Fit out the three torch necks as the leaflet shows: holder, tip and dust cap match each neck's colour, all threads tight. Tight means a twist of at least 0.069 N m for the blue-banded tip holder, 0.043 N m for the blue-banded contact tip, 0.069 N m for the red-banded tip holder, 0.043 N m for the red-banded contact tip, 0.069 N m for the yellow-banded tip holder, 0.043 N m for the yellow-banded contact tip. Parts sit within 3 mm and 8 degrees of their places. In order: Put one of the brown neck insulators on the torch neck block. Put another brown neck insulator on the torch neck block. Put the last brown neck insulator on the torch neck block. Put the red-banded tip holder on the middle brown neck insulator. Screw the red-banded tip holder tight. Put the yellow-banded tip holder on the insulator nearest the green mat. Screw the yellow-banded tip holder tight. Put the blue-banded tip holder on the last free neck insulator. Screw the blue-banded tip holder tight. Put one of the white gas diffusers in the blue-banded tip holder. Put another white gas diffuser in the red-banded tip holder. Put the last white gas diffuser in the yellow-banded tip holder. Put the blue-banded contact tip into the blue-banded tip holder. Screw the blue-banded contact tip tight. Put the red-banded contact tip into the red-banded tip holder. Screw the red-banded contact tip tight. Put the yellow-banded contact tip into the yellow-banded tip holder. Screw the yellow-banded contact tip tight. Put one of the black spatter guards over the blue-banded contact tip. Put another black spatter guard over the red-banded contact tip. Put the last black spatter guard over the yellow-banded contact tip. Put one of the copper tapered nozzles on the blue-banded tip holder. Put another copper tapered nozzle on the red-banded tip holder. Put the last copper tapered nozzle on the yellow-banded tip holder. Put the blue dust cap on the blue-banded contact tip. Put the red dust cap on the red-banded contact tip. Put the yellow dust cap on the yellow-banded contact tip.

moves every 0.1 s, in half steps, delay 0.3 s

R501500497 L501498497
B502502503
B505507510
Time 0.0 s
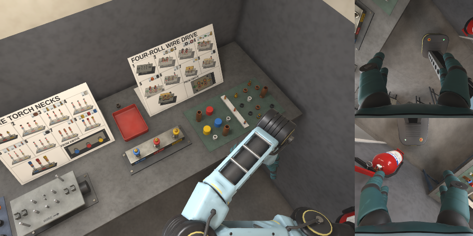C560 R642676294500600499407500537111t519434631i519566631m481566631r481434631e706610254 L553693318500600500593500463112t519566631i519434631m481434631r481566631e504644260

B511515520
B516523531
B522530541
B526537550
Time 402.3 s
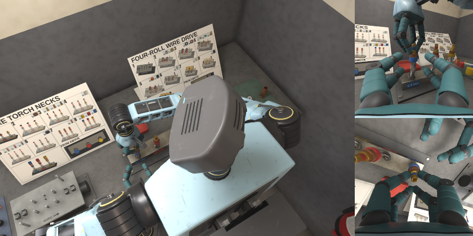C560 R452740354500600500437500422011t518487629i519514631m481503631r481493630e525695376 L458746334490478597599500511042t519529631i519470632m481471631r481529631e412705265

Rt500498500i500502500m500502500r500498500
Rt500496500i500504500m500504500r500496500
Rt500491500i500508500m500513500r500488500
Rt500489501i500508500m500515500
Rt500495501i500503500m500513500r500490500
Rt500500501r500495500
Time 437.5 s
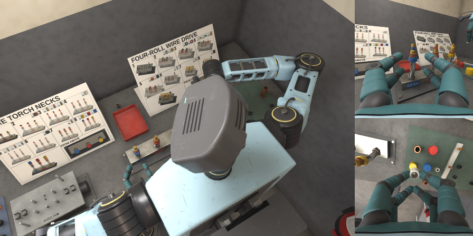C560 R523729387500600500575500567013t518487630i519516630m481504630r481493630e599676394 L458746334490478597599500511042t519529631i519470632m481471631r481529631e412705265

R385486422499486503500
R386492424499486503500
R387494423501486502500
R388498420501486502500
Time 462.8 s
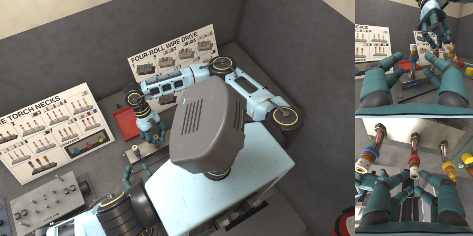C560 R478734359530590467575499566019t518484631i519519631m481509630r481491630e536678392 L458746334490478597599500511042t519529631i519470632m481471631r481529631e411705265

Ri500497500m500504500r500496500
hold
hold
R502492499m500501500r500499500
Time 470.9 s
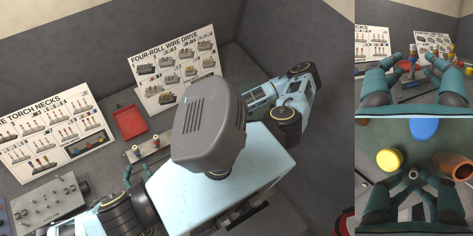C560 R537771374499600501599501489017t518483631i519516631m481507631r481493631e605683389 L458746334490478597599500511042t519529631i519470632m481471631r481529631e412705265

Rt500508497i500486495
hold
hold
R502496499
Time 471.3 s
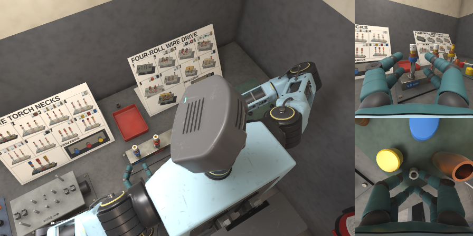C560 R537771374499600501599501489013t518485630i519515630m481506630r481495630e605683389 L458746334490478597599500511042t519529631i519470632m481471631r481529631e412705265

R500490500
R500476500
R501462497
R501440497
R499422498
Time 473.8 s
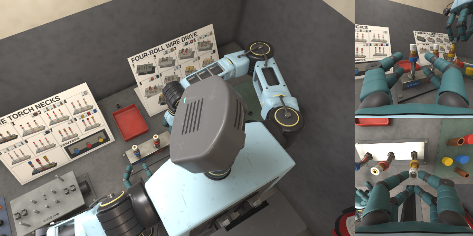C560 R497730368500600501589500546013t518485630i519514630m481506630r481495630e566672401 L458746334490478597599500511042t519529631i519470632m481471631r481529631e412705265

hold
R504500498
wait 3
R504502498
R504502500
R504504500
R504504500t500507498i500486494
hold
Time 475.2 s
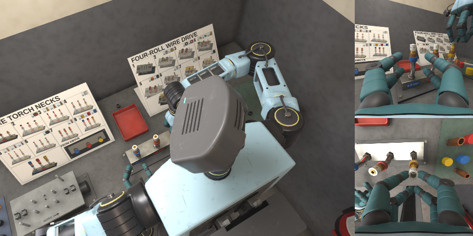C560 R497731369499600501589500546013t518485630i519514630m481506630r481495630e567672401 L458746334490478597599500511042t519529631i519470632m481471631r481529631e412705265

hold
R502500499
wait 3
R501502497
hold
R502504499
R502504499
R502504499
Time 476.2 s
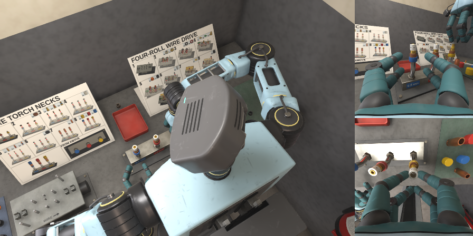C560 R497731368499600501589500546013t518485630i519514630m481506630r481495630e566672401 L458746334490478597599500511042t519529631i519470632m481471631r481529631e412705265

R502504499
R502504499
R504504498
R504504498
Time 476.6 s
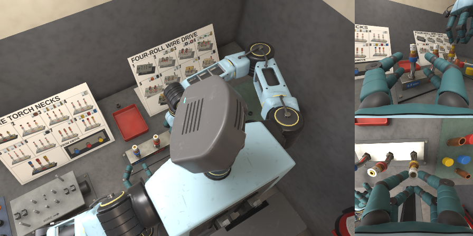C560 R497732369499600501589500546013t518485630i519514630m481506630r481495630e566673401 L458746334490478597599500511042t519529631i519470632m481471631r481529631e412705265

R502504499
R502506499
R502506499
R502506499
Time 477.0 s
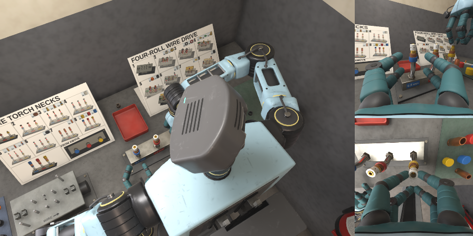C560 R497733369499600501589500546013t518485630i519514630m481506630r481495630e567673401 L458746334490478597599500511042t519529631i519470632m481471631r481529631e412705265

R502506499
R502506499
R502506499
R502506499
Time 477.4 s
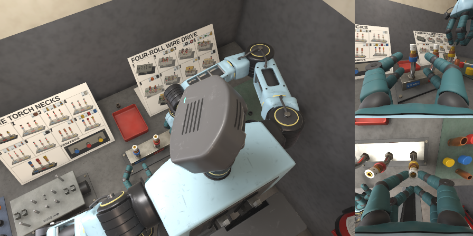C560 R497734369499600501589500546013t518485630i519514630m481506630r481495630e567674401 L458746334490478597599500511042t519529631i519470632m481471631r481529631e412705265

R501506497
R501508497
R503508497
R501508497
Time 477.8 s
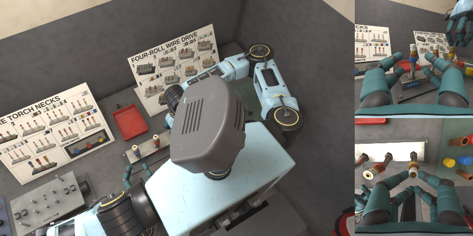C560 R497735369499600501589500546013t518485630i519514630m481506630r481495630e566674401 L458746334490478597599500511042t519529631i519470632m481471631r481529631e412705265

R501506497
hold
R502498499
hold
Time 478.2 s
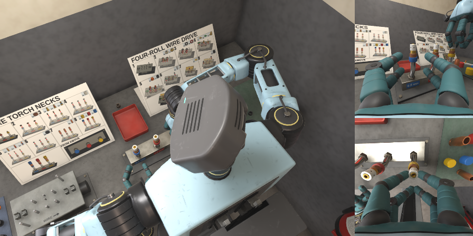C560 R497736369499600501589500546013t518485630i519514630m481506630r481495630e566675401 L458746334490478597599500511042t519529631i519470632m481471631r481529631e412705265

hold
hold
hold
hold
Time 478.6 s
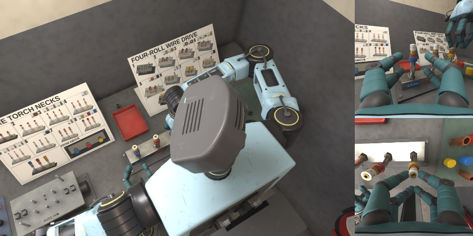C560 R497736369499600501589500546013t518485630i519514630m481506630r481495630e566675401 L458746334490478597599500511042t519529631i519470632m481471631r481529631e412705265

Rt500505499i500492497m500493497r500507497
Rt500501500i500499500m500499500r500501500
Rt500498500i500502500m500502500r500498500
Rt500496500i500504500m500504500r500496500
Rt500493500i500506500m500510500r500490500
Rt500494500i500507500m500512500r500488500
Rt500498500i500503500r500489500
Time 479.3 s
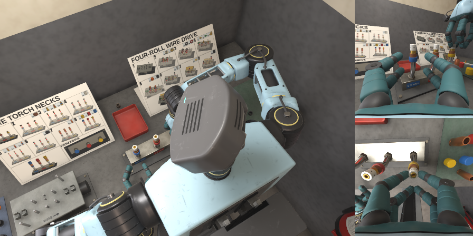C560 R497736369499600501589500546016t518483631i519516631m481508630r481493630e566675401 L458746334490478597599500511042t519529631i519470632m481471631r481529631e412705265

Rt500501500r500493500
Rm500503500
Rm500502501r500498501
hold
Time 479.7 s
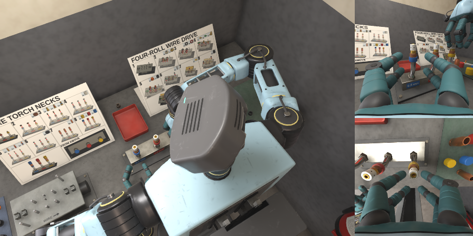C560 R497736369499600501589500546027t518478631i519522631m481519630r481482630e566675401 L458746334490478597599500511042t519529631i519470632m481471631r481529631e412705265

hold
R502492499
R502484499
R505466498
R513454499500498500500
R536456508500492500500
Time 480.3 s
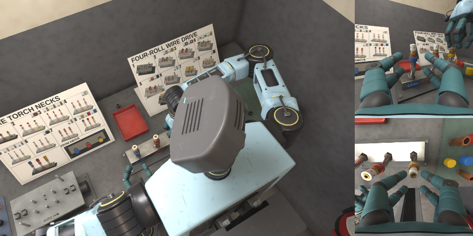C560 R497735369499600501589500546026t518479631i519521631m481521631r481479631e566674401 L458746334490478597599500511042t519529631i519470632m481471631r481529631e412705265

R565468517500482500500m500498499r500502499
R592492530500476500500t500503499i500495499m500493498r500507498
R609512535499472498500t500502501i500498501m500498500r500502500
R622528538499470498500t500502499i500496499m500496499r500504499
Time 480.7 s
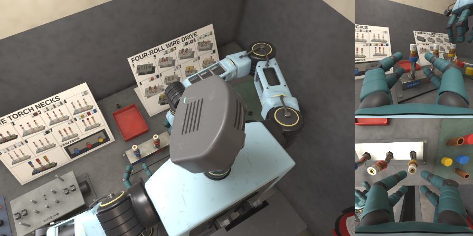C560 R500729369499600501588500548026t518479631i519521631m481521631r481479631e571671401 L458746334490478597599500511042t519529631i519470632m481471631r481529631e412705265

R626534538499470498500t500501501i500500501m500501501r500499501
R628534538499470498500
R626534538501472497500t500499500r500499500
R624532539501472497500t500504499i500494499m500494499r500506499
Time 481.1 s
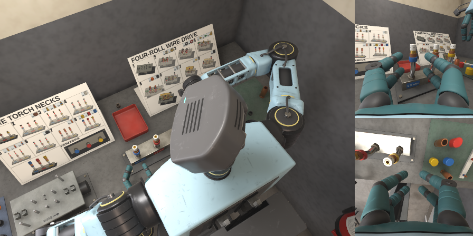C560 R517731375499600501579501561020t518481631i519518630m481517630r481483630e593671397 L458746334490478597599500511042t519529631i519470632m481471631r481529631e412705265

R624532537501472497500t500501500i500499500m500499500r500501500
R622530538500470500500t500504499i500495498m500495498r500505498
R621532536500470500500t500499501i500501501m500502501r500498501
R622532538502470499500
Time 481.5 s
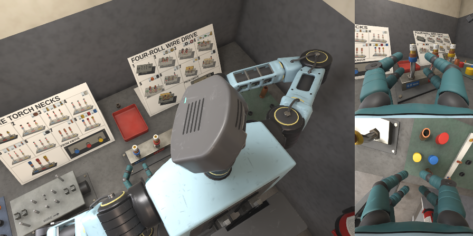C560 R539737382499600500567501574016t518484631i519516631m481515631r481485630e615670384 L458746334490478597599500511042t519529631i519470632m481471631r481529631e412705265

R624532537501472497500i500502501m500502501
R624532539501472497500e553478402
R621536536501470497500e540482412
R598554529502470499500
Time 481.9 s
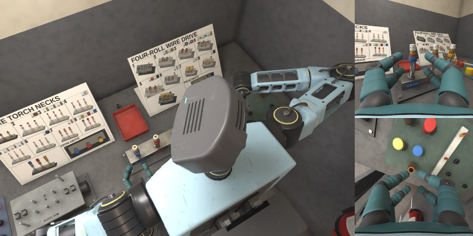C560 R556742388498600500555501583017t518483631i519516631m481516631r481484631e629666366 L458746334490478597599500511042t519529631i519470632m481471631r481529631e412705265

R570572520502472499500
R539580509502480499500
R517576504
R504560500
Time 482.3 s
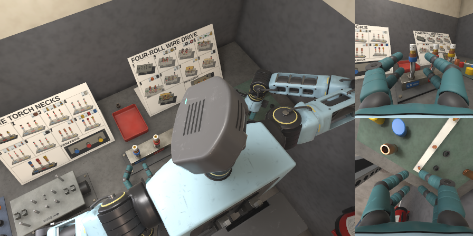C560 R574749393499600500541501591018t518483632i519517631m481517631r481483631e634664356 L458746334490478597599500511042t519529631i519470632m481471631r481529631e411705265

R501542497
R499522498
hold
hold
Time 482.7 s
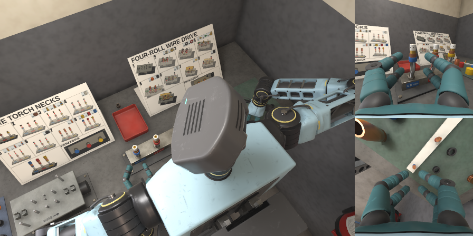C560 R578761394499600500535500594018t518483632i519517631m481517631r481483631e633665360 L458746334490478597599500511042t519529631i519470632m481471631r481529631e411705265

R499500498
hold
hold
hold
hold
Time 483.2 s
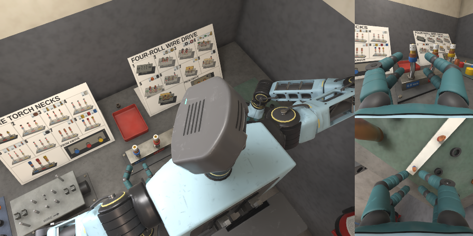C560 R578763394499600500535500594018t518483632i519517631m481517631r481483631e632665361 L458746334490478597599500511042t519529631i519470632m481471631r481529631e411705265

R497498499
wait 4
R499502498
R499506498
R499512498
R501514497
R501514497
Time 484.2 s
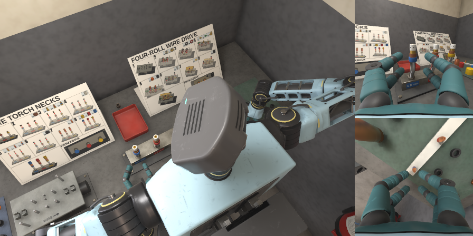C560 R577763394499600500535500594018t518483632i519517631m481517631r481483631e632665361 L458746334490478597599500511042t519529631i519470632m481471631r481529631e411705265

R501514497
R499514498
R499516498
R500514500
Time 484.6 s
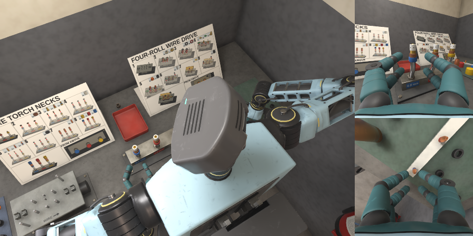C560 R578765394499600500535500594018t518483632i519517631m481517631r481483631e632666362 L458746334490478597599500511042t519529631i519470632m481471631r481529631e411705265

R500514500
R500512500
R500510500
hold
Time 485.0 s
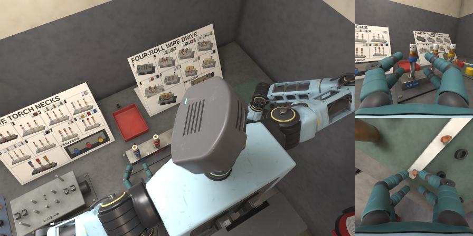C560 R577768394499600500535500594018t518483632i519517631m481517631r481483631e631667364 L458746334490478597599500511042t519529631i519470632m481471631r481529631e411705265

hold
R501500497
hold
hold
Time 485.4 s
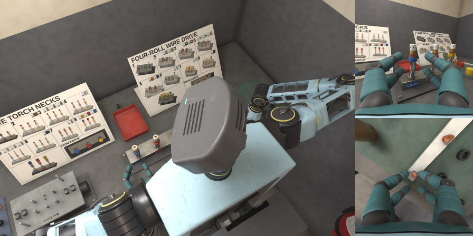C560 R577769395499600500535500594018t518483632i519517631m481517631r481483631e630667365 L458746334490478597599500511042t519529631i519470632m481471631r481529631e411705265

hold
hold
R501500497
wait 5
Rt500506500i500495500m500495500r500506500
hold
Rt500506500i500495500m500495500
Rt500506500i500495500m500495500r500506500
Rt500506500i500495500m500495500r500506500
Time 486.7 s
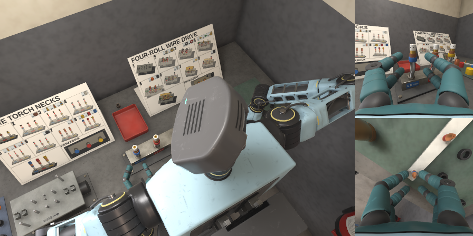C560 R578770394499600500535500594011t518487632i519514631m481514631r481486631e630667365 L458746334490478597599500511042t519529631i519470632m481471631r481529631e411705265

Rt500501500i500499500m500495500r500506500
Rt500500499m500495500r500505500
Rt500505498i500494498m500497499r500503499
Rt500510496i500488495m500492496r500508495
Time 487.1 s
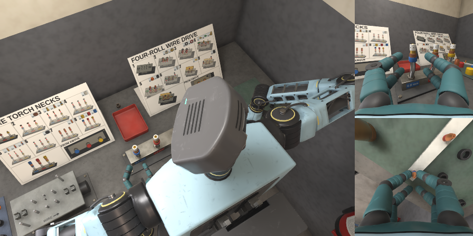C560 R578770394499600500535500594006t518490632i519512632m481509631r481492631e630667365 L458746334490478597599500511042t519529631i519470632m481471631r481529631e411705265

Rt500513495i500483493m500487493r500513493
Ri500482492m500487493r500514493
Rr500513493
hold
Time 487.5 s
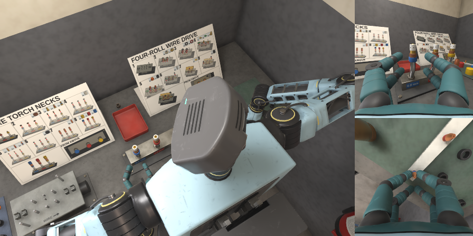C560 R578770394499600500535500594004t518492631i519512632m481506631r481495631e630667365 L458746334490478597599500511042t519529631i519470632m481471631r481529631e411705265

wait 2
R499496498
R499494498
R499490498
R501488497
R502484499
R502484499
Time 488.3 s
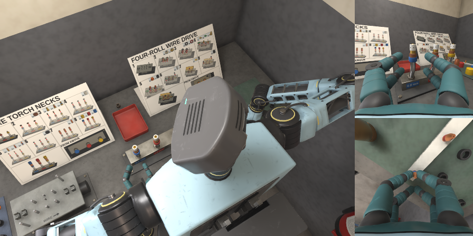C560 R578769394499600500535500594004t518492631i519512632m481506630r481495630e631667364 L458746334490478597599500511042t519529631i519470632m481471631r481529631e411705265

R500482500
R499484498
hold
hold
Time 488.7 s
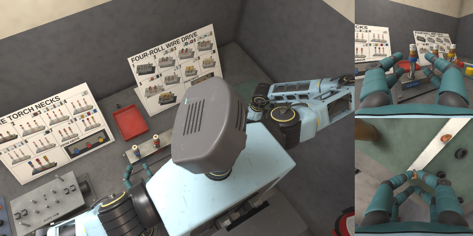C560 R578767394499600500535500594004t518492631i519512632m481506630r481495630e631666363 L458746334490478597599500511042t519529631i519470632m481471631r481529631e411705265

hold
R501498497
R501494497
R499486498
